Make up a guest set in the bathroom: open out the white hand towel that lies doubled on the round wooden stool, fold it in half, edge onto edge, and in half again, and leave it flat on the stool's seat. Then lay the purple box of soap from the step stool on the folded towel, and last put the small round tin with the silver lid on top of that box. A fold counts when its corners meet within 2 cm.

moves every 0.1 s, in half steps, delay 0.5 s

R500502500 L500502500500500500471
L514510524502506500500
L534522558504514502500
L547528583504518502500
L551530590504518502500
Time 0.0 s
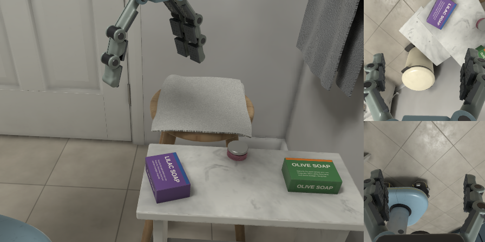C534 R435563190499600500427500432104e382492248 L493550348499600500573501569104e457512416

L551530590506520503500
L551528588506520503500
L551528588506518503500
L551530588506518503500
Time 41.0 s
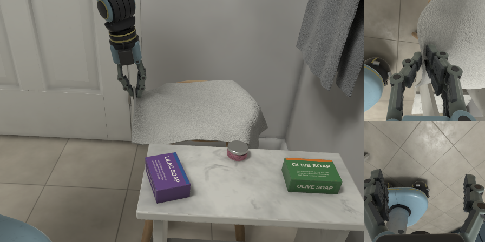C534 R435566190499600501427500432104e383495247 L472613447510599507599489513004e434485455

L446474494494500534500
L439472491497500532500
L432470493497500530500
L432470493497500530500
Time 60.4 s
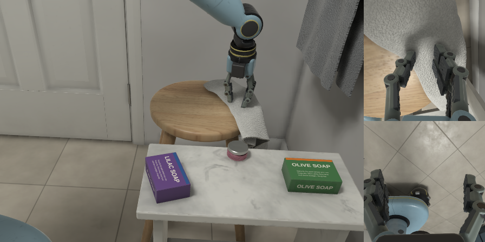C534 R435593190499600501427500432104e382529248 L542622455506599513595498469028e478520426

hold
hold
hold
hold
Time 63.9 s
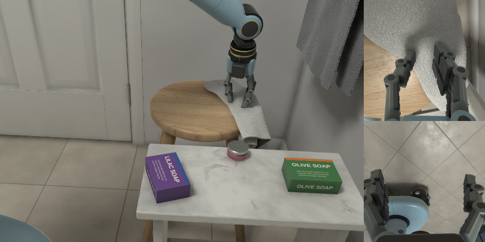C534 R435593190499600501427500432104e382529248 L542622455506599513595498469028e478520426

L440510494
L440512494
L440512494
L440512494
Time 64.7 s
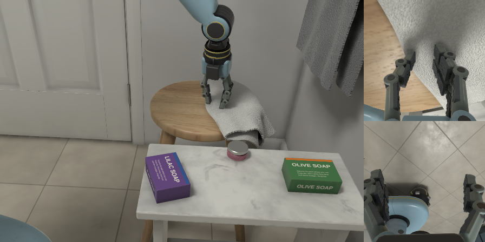C534 R435593190499600501427500432104e382529248 L526623454507599513595497469028e468509442

L440512496
L438510495
L438510493
L440510494500500504500
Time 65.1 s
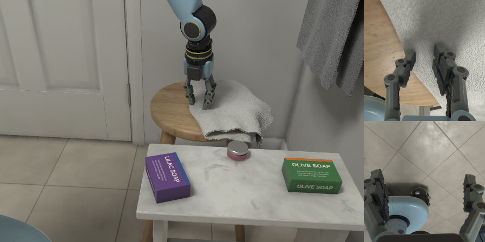C534 R435593190499600501427500432104e382529248 L514623452508599513595497469028e466502447

L442510494
L448510496
L466510498
hold
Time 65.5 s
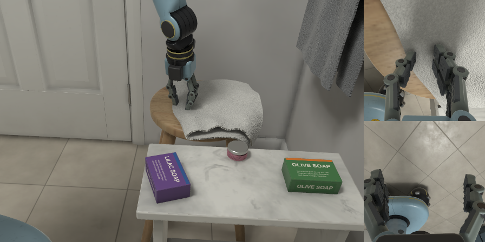C534 R435593190499600501427500432104e382529248 L503623451508599513595497469028e465496450

hold
hold
hold
hold
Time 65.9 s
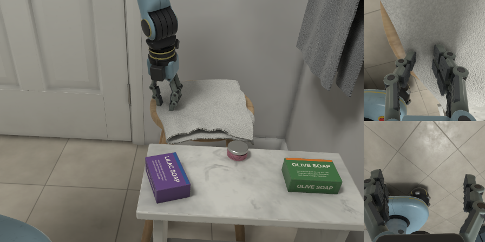C534 R435593190499600501427500432104e382529248 L493623449507599512595497469028e463492452

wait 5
R500494500 L496506500e496500502
R502478500e500476500 L498492500e494488503
R502462498e500456500 L498474500500500502500e493472505
R502454498e500446500 L498460500e500456504
R498462500500500500500e500448500 L498458502e502454504
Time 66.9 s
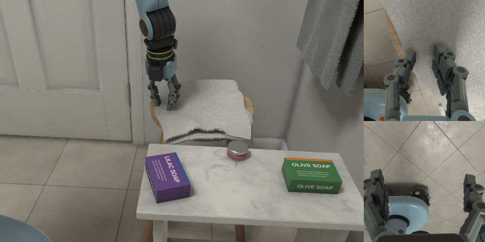C534 R435593190499600501427500432104e382529248 L492623449507599512595497469028e463492452

R498474502e500452500 L500470500e491468505
Re500472500 L498486502e492486503
hold
hold
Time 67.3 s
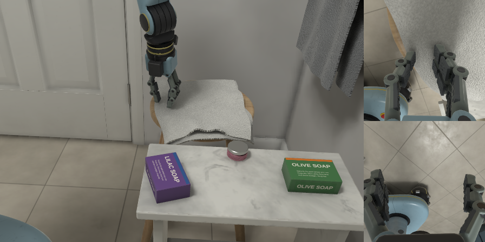C534 R435586190499600501427500432104e382525248 L492618449506599512595498469028e462489453

hold
hold
L507500493500486498532
L516498486498470496500
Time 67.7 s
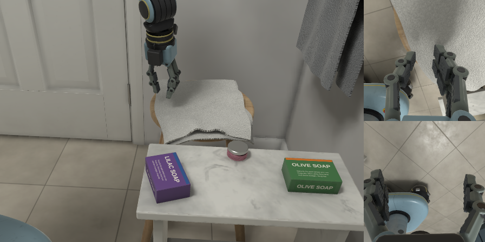C534 R435581190499600501427500432104e382515248 L492613450506599512595498469028e460483454

L518498484499464494500
L516498484499464494500
L518498482499464494500
L518498482499464494500
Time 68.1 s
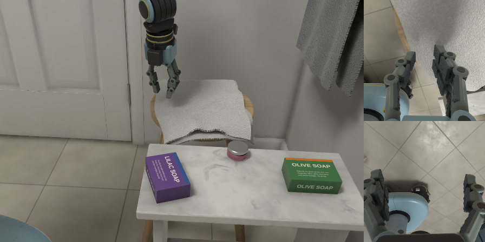C534 R435581190499600501427500432104e382516248 L492613449506599513595498470028e461483454

L518498484499466494500
L518498484499466494500
L516498482499464494500
L516498482499464492500
